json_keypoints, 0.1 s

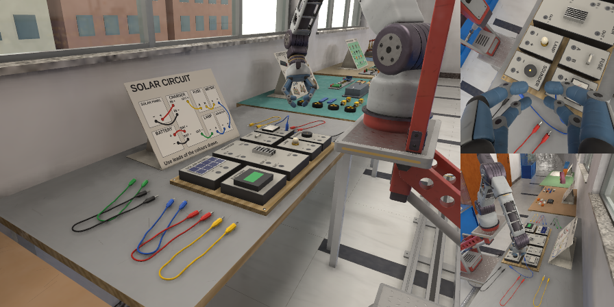R 594 -206 155, -28 40 -87, 89 44 -9, 22, tips 18 -20 130, 18 18 128, -18 18 147, -18 -18 146. Base. Camera 128 991 451, 51 -78 -37, -84 -54 -1
{"arm": {"points": [627.2, -254.0, 259.5, 574.9, -215.6, 156.5, 612.4, -197.2, 152.8], "thumb": [18.4, -19.8, 130.5], "index": [18.4, 18.2, 127.9], "middle": [-18.4, 18.2, 146.8], "ring": [-18.4, -17.9, 146.2]}, "base": [0.0, 0.0, 0.000]}

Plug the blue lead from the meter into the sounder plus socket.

{"arm": {"points": [630.2, -273.5, 248.1, 569.2, -230.1, 152.0, 604.7, -207.7, 148.8], "thumb": [18.4, -20.5, 130.3], "index": [18.4, 17.4, 127.9], "middle": [-18.4, 18.1, 146.9], "ring": [-18.4, -17.8, 146.3]}}
